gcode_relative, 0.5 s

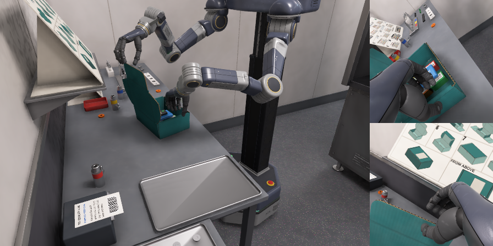R 673 -33 305, 33 34 -88, 94 0 35, 29, tips 15 25 124, 21 68 125, 4 70 125, -13 70 122, -27 72 109. L 538 108 100, -1 -11 -99, 12 99 -11, 33, tips 15 -23 124, 21 -71 125, 4 -71 125, -13 -71 122, -28 -73 109. Base. Camera 1033 892 570, -47 -73 -50, -82 57 -4

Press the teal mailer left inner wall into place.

T1 G91 G1 X-3.5 Y-1.3 Z-29.1 A0.0 B-0.2 C0.0 S16.6
T1 M100 (thumb) -0.3 4.8 1.3
T1 M100 (index) 0.0 -5.4 0.6
T1 M100 (middle) 0.0 -8.2 0.2
T1 M100 (ring) 0.0 -7.5 0.0
T1 M100 (little) 0.0 -8.0 0.0
T2 G91 G1 X-0.4 Y-0.6 Z-30.2 A0.0 B0.0 C0.0 S20.1
T2 M100 (thumb) -0.2 -2.0 1.1
T2 M100 (index) 0.0 6.4 0.5
T2 M100 (middle) 0.0 4.9 0.1
T2 M100 (ring) 0.0 6.9 0.0
T2 M100 (little) -0.1 6.9 0.0
